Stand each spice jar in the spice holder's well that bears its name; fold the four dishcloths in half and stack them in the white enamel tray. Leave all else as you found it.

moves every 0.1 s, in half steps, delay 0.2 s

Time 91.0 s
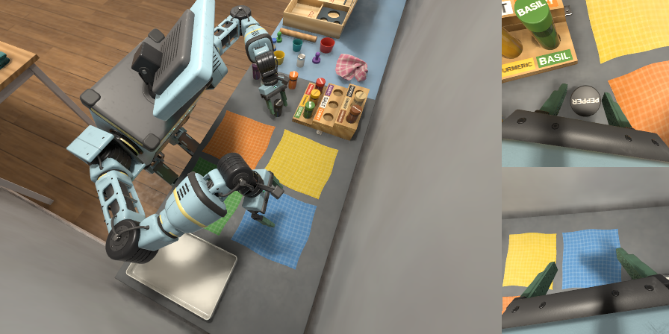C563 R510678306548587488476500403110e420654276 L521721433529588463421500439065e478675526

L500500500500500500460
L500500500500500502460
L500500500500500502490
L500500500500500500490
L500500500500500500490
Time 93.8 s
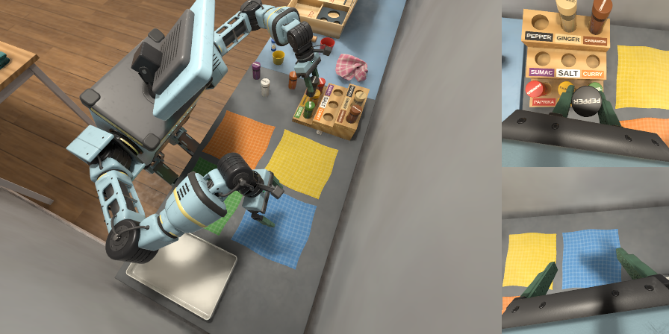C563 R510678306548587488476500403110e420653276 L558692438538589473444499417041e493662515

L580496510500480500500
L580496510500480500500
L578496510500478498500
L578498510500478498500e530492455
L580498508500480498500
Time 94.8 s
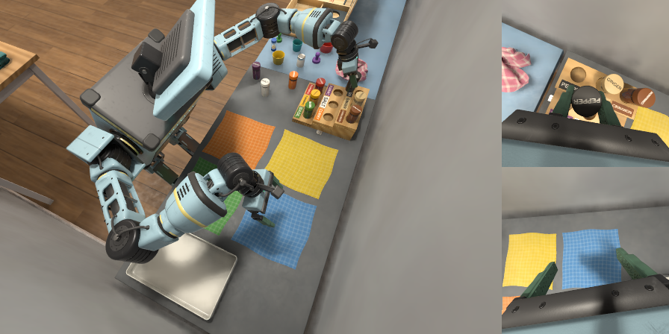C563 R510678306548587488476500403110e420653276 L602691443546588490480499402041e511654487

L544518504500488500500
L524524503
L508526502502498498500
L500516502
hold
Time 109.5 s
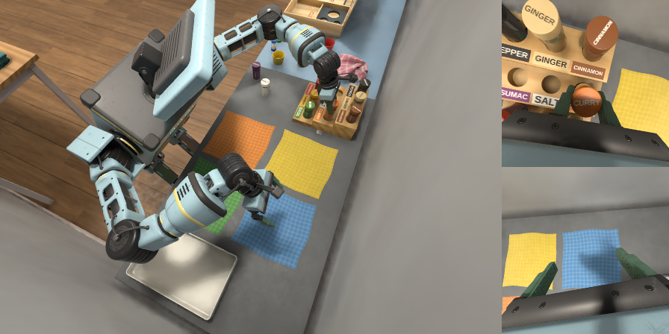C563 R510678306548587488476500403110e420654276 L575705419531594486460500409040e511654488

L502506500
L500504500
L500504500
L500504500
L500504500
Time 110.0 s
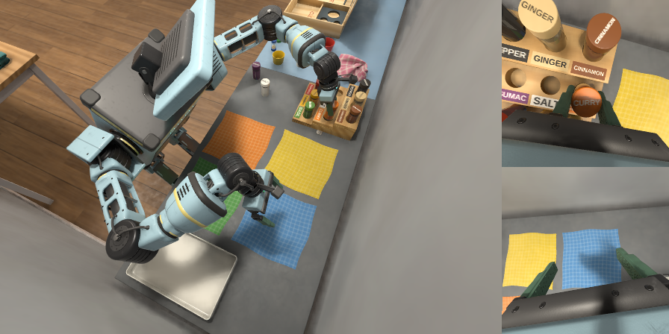C563 R510678306548587488476500403110e420654276 L575707419531594486460500409040e511655488

L500504500
hold
L500502500
L500502500
L500504500
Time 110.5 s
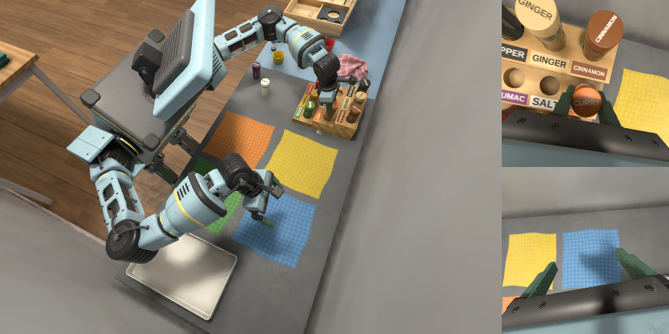C563 R511678306548587488476500403110e420654276 L575708419531594486460500409040e511655488

L498504500
L498506500
L500506500
L500506500
L500506500
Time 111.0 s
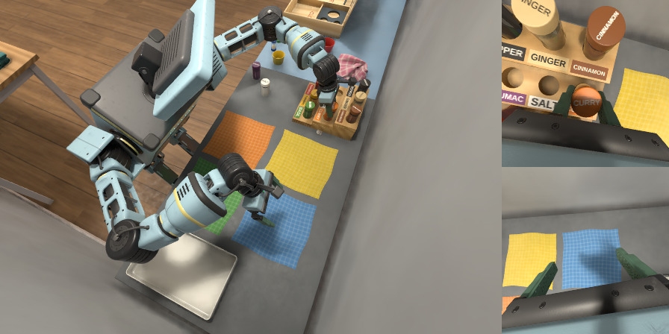C563 R510678306548587488476500403110e420654276 L575709419531594486460500409040e511655488

L500506500
L500506500
L500504500
L500502500
L500502500
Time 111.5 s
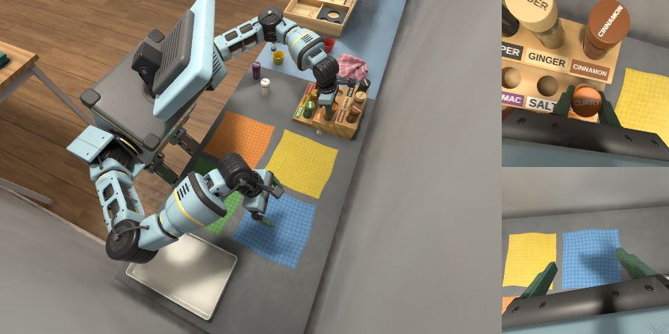C563 R510678306548587488476500403110e420654276 L575711419531594486460500409040e511656488

L498504500
hold
L500504500
hold
L500500500
hold
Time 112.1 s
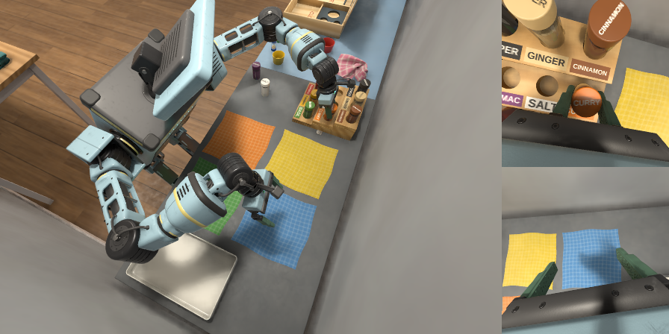C563 R510678306548587488476500403110e420654276 L575711419531594486460500409040e511656488

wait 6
L500502502
hold
hold
L502504500
L502506500
hold
hold
L502508500
L502510500
L500500500
hold
hold
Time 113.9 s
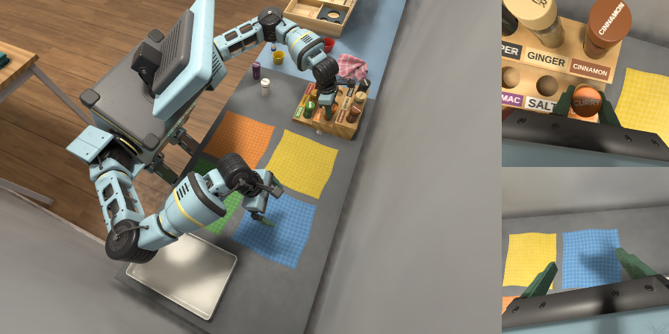C563 R510678306548587488476500403110e420654276 L575711419531594486460500409040e511656488

hold
hold
hold
L502500500500500500515
hold
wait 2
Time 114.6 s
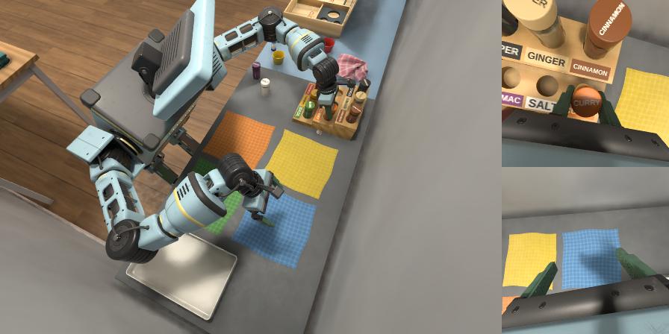C563 R510678306548587488476500403110e420654276 L575711419531594486460500408055e511656488

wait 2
L500484502
L498466502
L496450504
L490444508
L473452519
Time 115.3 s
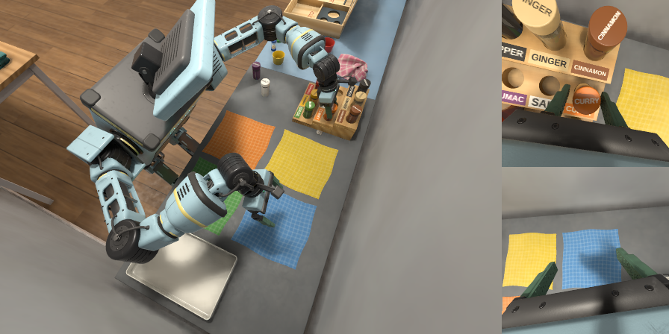C563 R510678306548587488476500403110e420654276 L575707419531594486460500409055e510654488

L454468532500500500504
L442482541500506500500
L438492543500512500500
L436502543500518500500
L436506543500522500500
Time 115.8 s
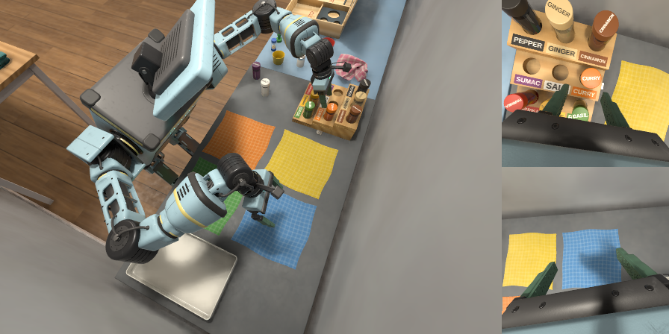C563 R510678306548587488476500403110e420654276 L566697425532594485458500409059e505652497

L436508543500524502500
L434508545500526502500
L434508543500526500500
L436508543500526500505
L436508543498524500500
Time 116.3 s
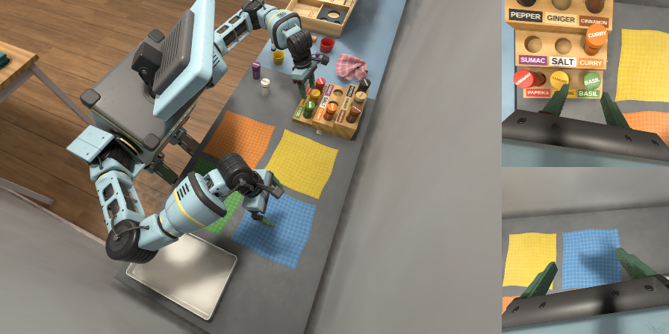C563 R510678306548587488476500403110e420654276 L549698437528594479441500420059e494660514

L434508543500524500500
L434508543500526500500
L436506543500526500500e442550533
L434506545500526502500e436548533
L434508545500524502500
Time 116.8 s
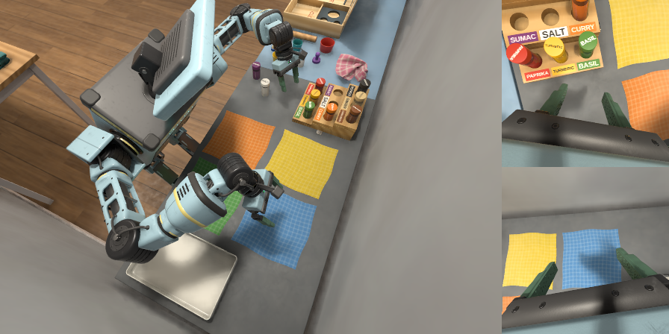C563 R510678306548587488476500403110e420654276 L531700449524593472423500436064e479674526

L434510545500524500500
L436508541500524500504
L442510537500522500500
L453512530500518500497
L471518519500512502500
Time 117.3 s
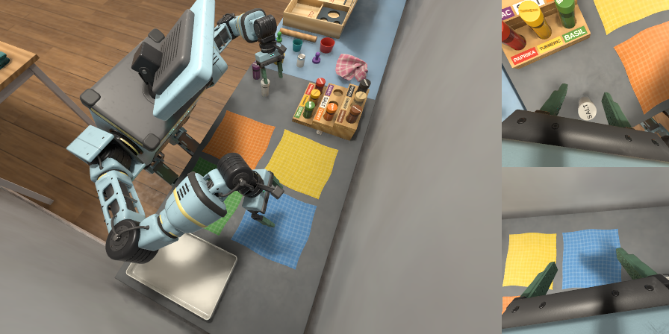C563 R510678306548587488476500403110e420654276 L511702461516593466410500457068e458691532

L488522509500506502500
L498516504500502500507
L500504500500500500500
hold
hold
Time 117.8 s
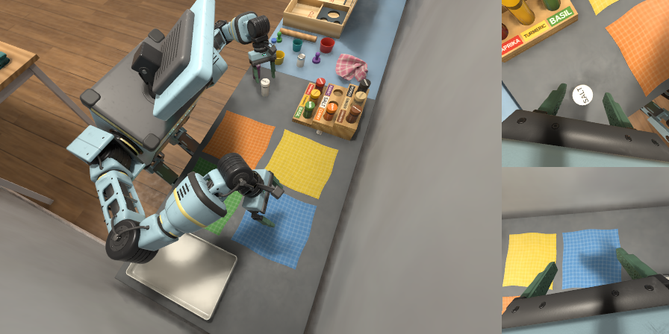C563 R510678306548587488476500403110e420654276 L506707465513593465407500464065e453695533

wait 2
L502508500
L502516500e488498503
L500526502
L500530502
L500534500
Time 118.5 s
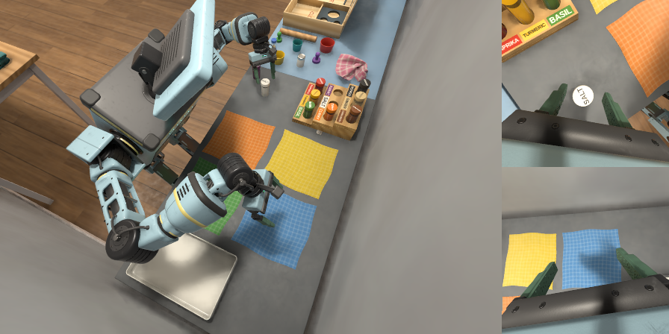C563 R511678306548587488476500403110e420653276 L506709465513593465407500464065e451695533

L500534500
L500536500
L500532500
L500524500
L500516500
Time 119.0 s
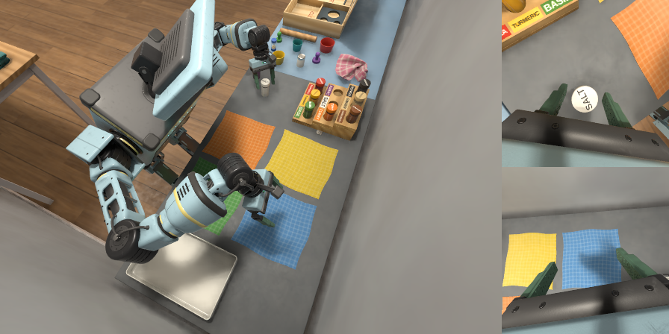C563 R510678306548587488476500403110e420653276 L506717465513593465407500464065e447697533

L500508500
hold
hold
L500500500500500500460
L500500500500500500460
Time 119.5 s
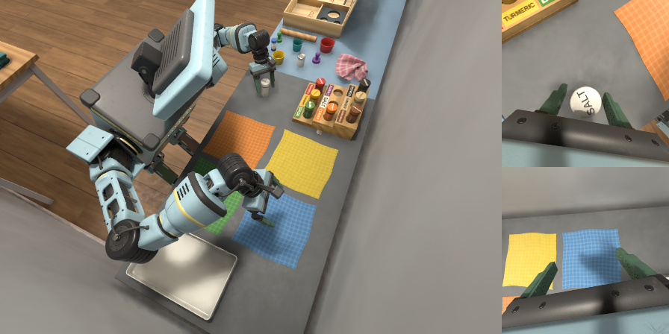C563 R510678306548587488476500403110e420653276 L506721465513593465407500464065e445698533

L500500500500500500460
L500500500500500500460
L500500500500500500490
L500500500500500500490
L500500500500500500490
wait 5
L500482500
L500462500
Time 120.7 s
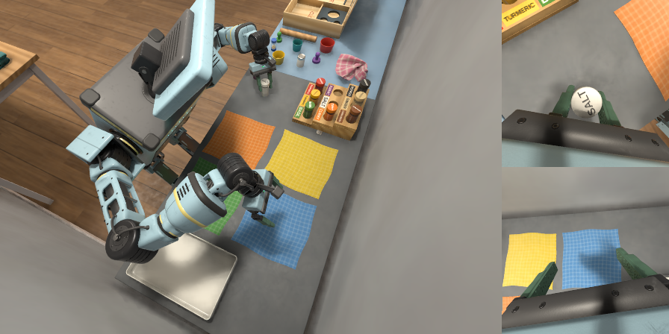C563 R510678306548587488476500403110e420653276 L506721465513593465407500464041e445698533

L500444498
L500430500
L500422500
L502420500
L514430495500496500500
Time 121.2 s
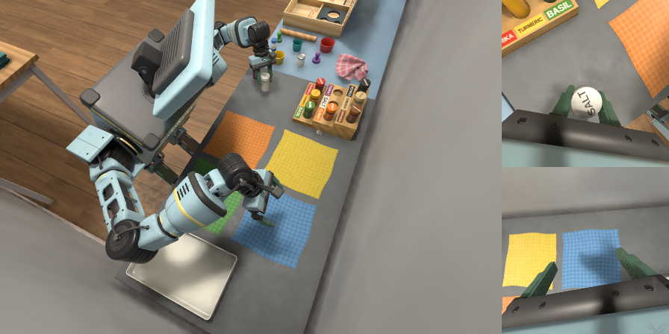C563 R510678306548587488476500403110e420653276 L506708465514593465407500464041e453694533

L529446489500490500500
L549468480500484500500
L567486473500478500500
L575496472500476500500
L580500470500474500500
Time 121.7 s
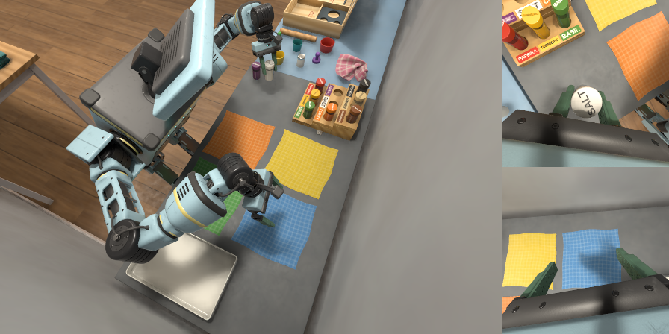C563 R510678306548587488476500403110e420653276 L514693462516593467410500456041e467684531

L582500470500474498500
L580500470500474498500
L580500470500474498500
L580498470500474498500
L580496470498474498500
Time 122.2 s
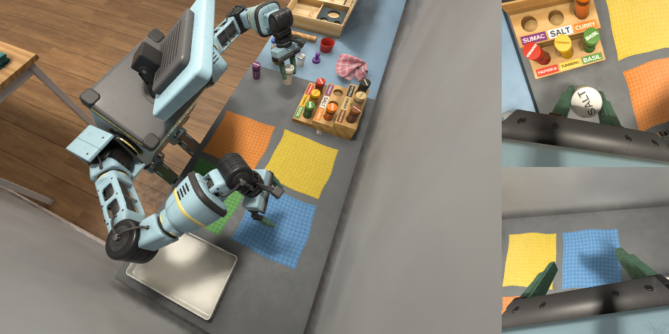C563 R510678306548587488476500403110e420653276 L535693454523593472423500436041e480671525

L581498472498474498500
L579498472500474500500e550470456
L579498472500474500500e550472450
L578500470500474500500
L579498472500474498500
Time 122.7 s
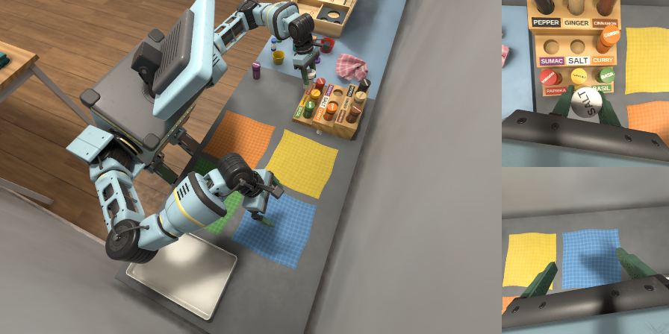C563 R510678306548587488476500403110e420654276 L555692447529593477439500421041e491662517

L579500472500474498500
L579502474500474498500
L569512477500478498500
L553524481500482498500
L531544489
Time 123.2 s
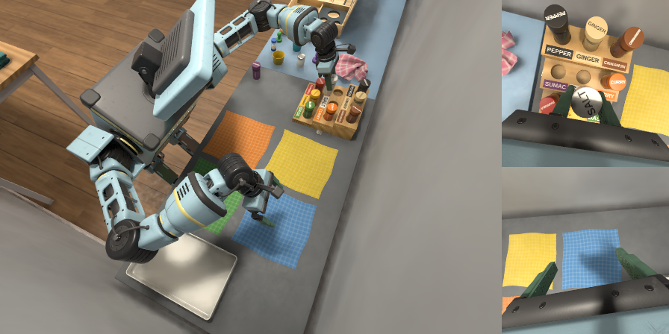C563 R510678306548587488476500403110e420654276 L576693439533593485459499409041e503654501

L512556497500496500500
L504550502
L500536502
L498518500
L498506500
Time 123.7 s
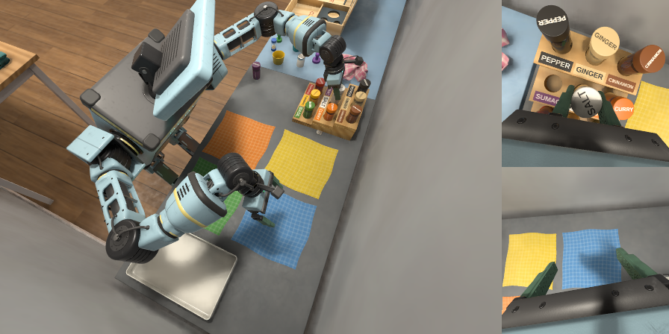C563 R511678306548587488476500403110e420654276 L584704437535593488468500405041e507656495

hold
hold
hold
L500498500
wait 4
L500500500
L500502500
L500504500
L502504500
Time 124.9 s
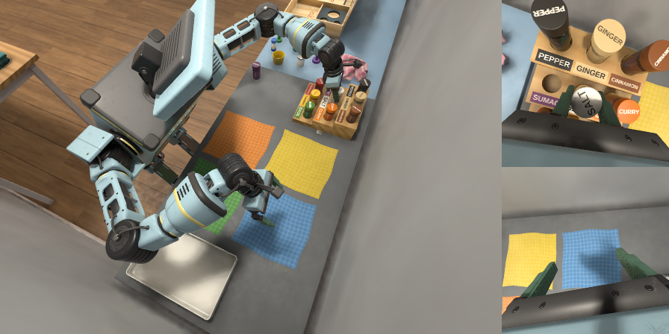C563 R510678306548587488476500403110e420654276 L583706436535593488467500405041e507656495

L500504500
L500504498
hold
L500502500
L500502500
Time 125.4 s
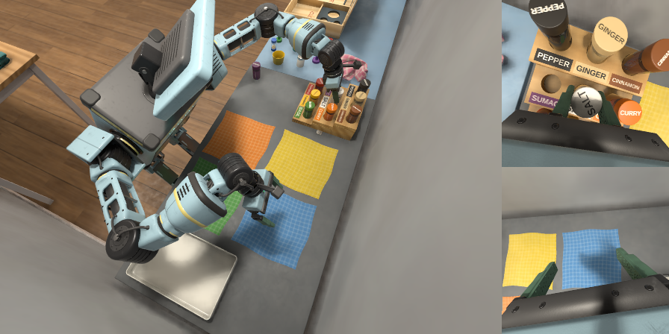C563 R510678306548587488476500403110e420654276 L584707436535593488467500405041e507657495

L500504500
hold
L498502500
L498504500
L500506500
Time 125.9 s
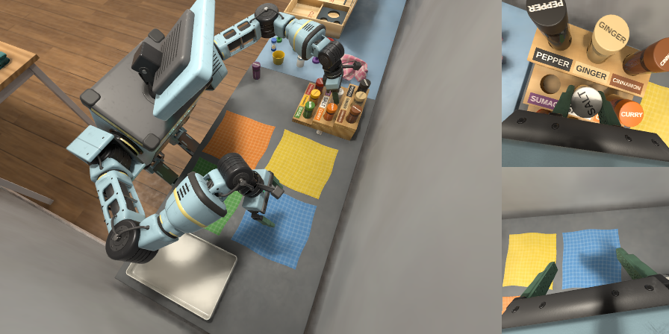C563 R511678306548587488476500403110e420654276 L584708436535593488467500405041e507657495

L500506500
L500506500
L500506502
L500506502
L500504500e500508502
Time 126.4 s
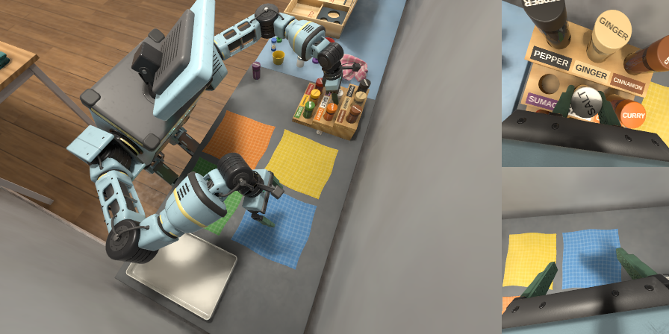C563 R511678306548587488476500403110e420654276 L583710436535593488467500405041e507657495

L500504500
L500504500
L500502500
L500502500
L500502500
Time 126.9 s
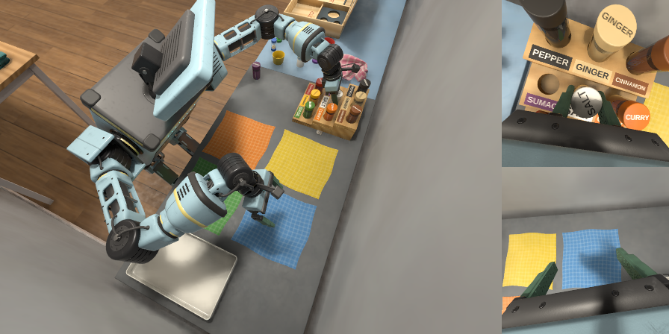C563 R511678306548587488476500403110e420654276 L583711436535593488467500405041e508659495

L500502500
L500502500
hold
hold
L500502500500500500515
hold
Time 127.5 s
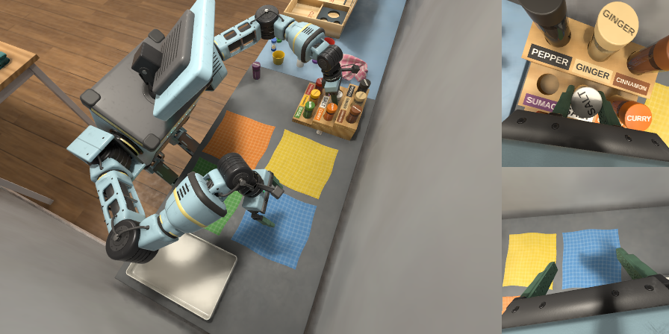C563 R510678306548587488476500403110e420654276 L583712436535593488467500405041e508659495

hold
hold
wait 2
L500482500
L500464500
L494448504
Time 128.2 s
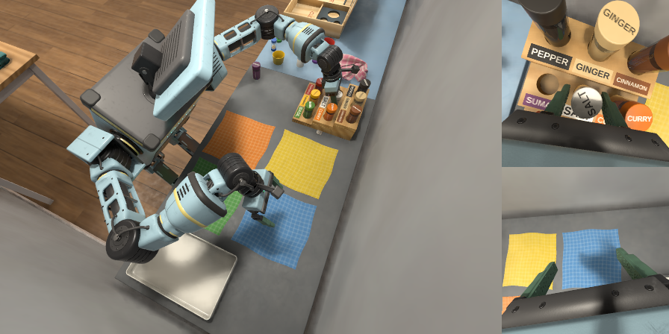C563 R510678306548587488476500403110e420654276 L583712436535593488467500405056e508659495

L488444509
L469454521
L448468534
L438482543
L436488545500502500504
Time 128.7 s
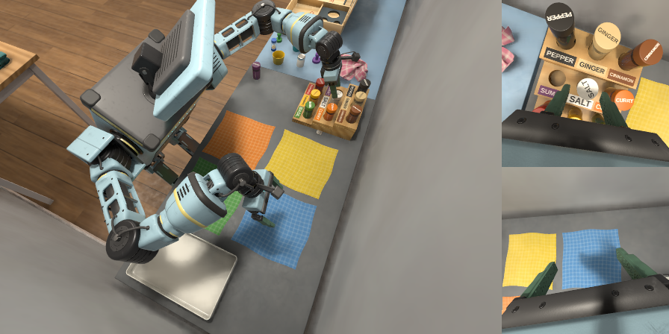C563 R511678306548587488476500403110e420654276 L577698441535593488467500405056e503656502

L436496545500508500500
L434502545500510500500
L434506545500510502500
L432506547500512502500
L430506547500512500500
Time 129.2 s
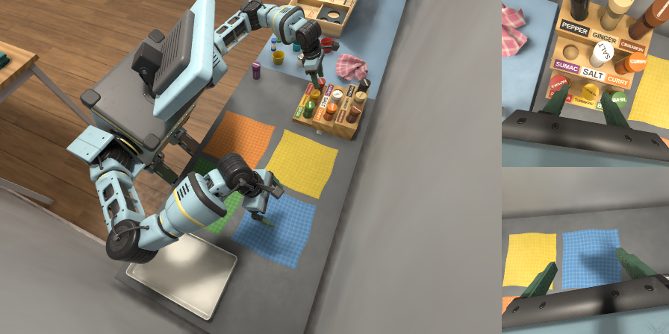C563 R510678306548587488476500403110e420654276 L559697453535593485462500408060e490663517

L432508545502512500500
L432508547502512502500e444546539
L432506547500512502504
L432506547500512502500
L434504543500512500500
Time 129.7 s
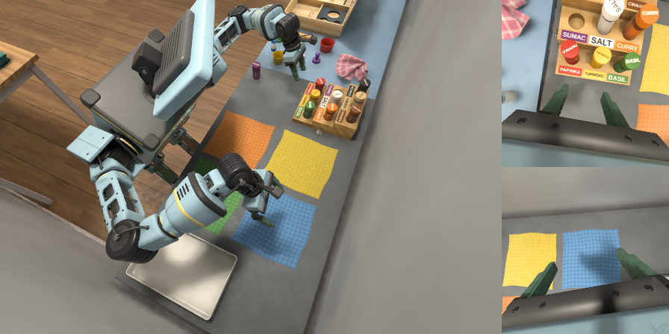C563 R511678306548587488476500403110e420654276 L540699465533593482451500413062e474677528

L432506545500512502500
L434504545500510502500
L434506547502512502500e435544511
L432506547502512500500e430542509
L430506547500512500500e420530508
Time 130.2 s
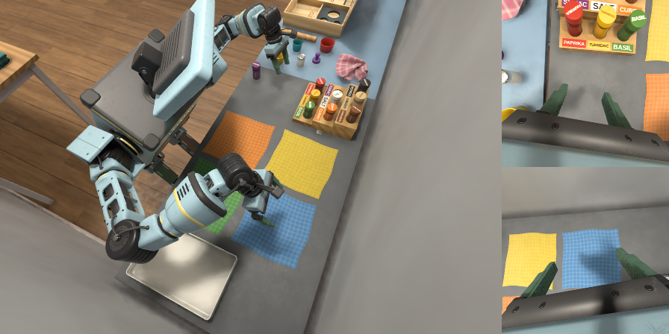C563 R510678306548587488476500403110e420654276 L524700476531593478443500418064e461688532

L430506545500512502504e416516508
L432504545500512502500e412502506
L434504545500510502500e406496503
L442508541500510500500e410494498
L452512534500508500500e420492494
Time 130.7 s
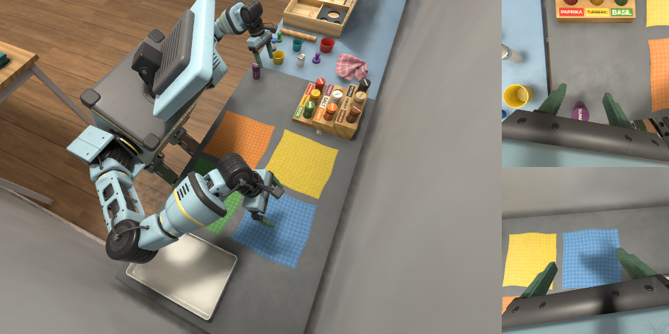C563 R511678306548587488476500403110e420654276 L505701488528593475435500424068e438695534

L471518521e444492493
L486522509500502500503e462494494
L496516504
L500506500500500500495
hold
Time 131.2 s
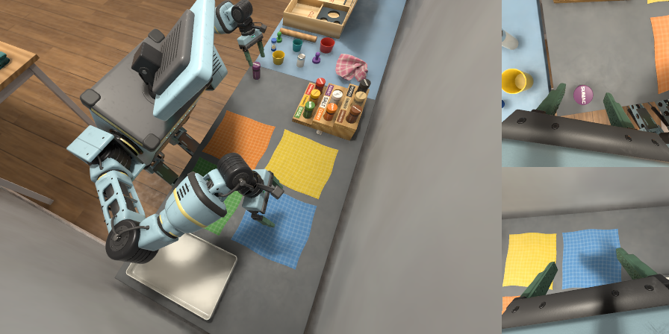C563 R510678306548587488476500403110e420654276 L496706495527593474431500428071e419694533

L500500500
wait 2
L500506500
L500516500
L500526500
L500532500
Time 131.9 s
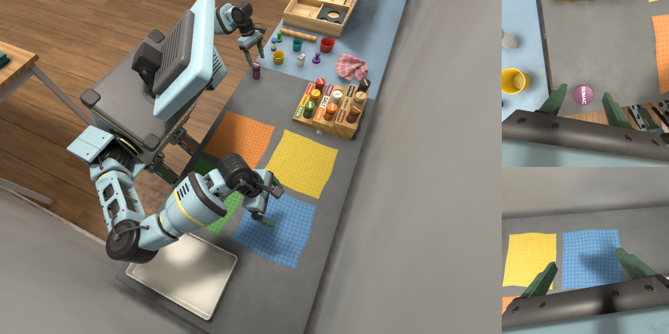C563 R510678306548587488476500403110e420654276 L496707494527593474431500428066e419694533

L500534500
L500534502
L500532500
L500532500
L500526500
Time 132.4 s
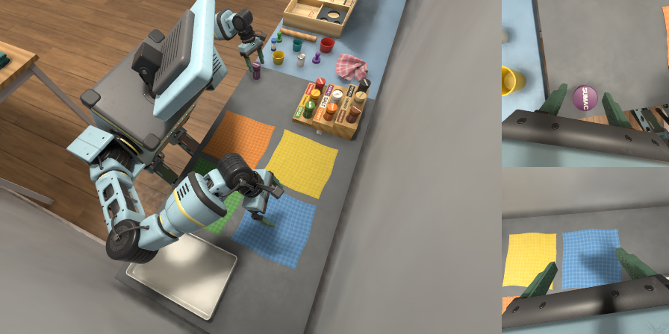C563 R510678306548587488476500403110e420654276 L496716495527593474431500428066e414698530

L500516500
hold
L500502500
hold
hold
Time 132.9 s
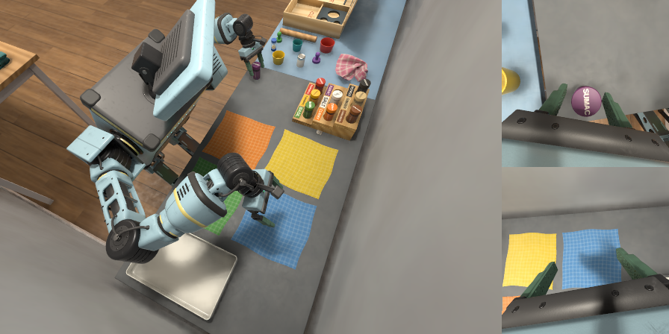C563 R510678306548587488476500403110e420654276 L496720495527593474431500428066e413699530

L500500500502500500460
L500500500502500500460
L500500500500500500460
L500500500500500500460
L500500500500500500490
L500500500500500500490
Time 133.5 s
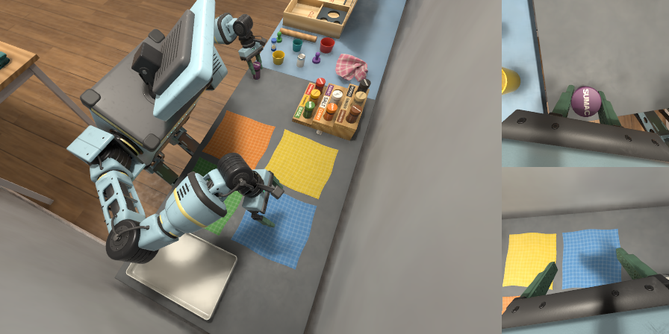C563 R510678306548587488476500403110e420654276 L496720495527593474431500428041e413699530

L500500500500500500490
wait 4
L502482498
L504464496
L510450494
L520444491500498500500
L537448484500494502500
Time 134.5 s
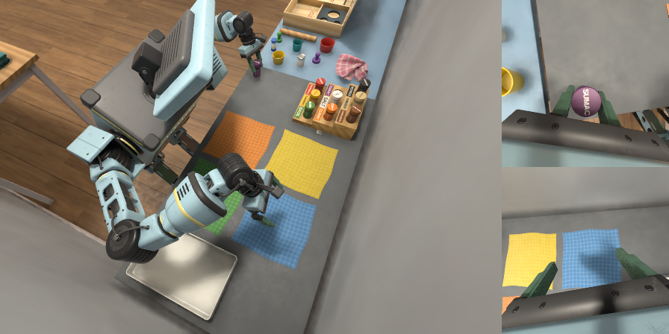C563 R510678306548587488476500403110e420654276 L497714494527593475431500428041e417697532

L551458476500492500500
L563468471500490500500
L569472471500488500500
L569474471500486500500
L569474471500486498500
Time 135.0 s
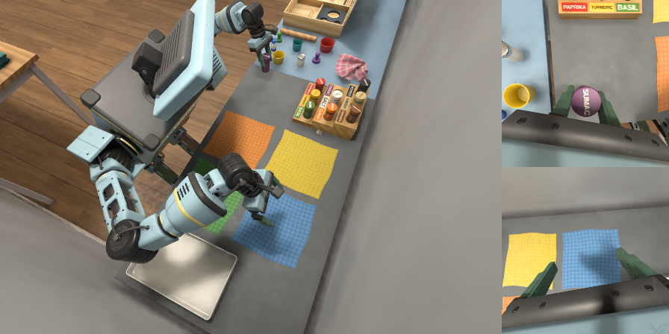C563 R510678306548587488476500403110e420654276 L510704488528593477436500423041e433690536

L572476469500486498500
L574476469500488498500
L572476469500488500500e573464487
L572476469500488500500
L572476469500486498500
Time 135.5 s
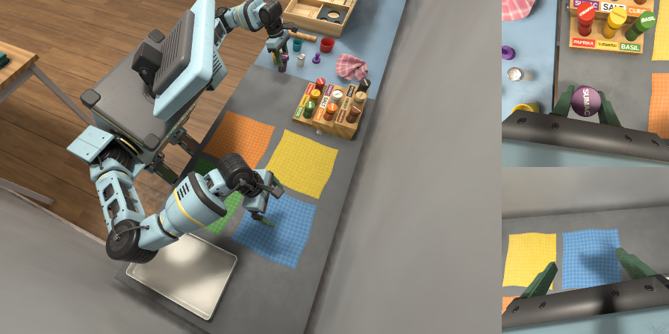C563 R511678306548587488476500403110e420654276 L529697481531593480446500416041e455681535

L572474469500486498500
L565476471500488500500
L557478477500490500500
L545482482500492498500
L531486487500494498500
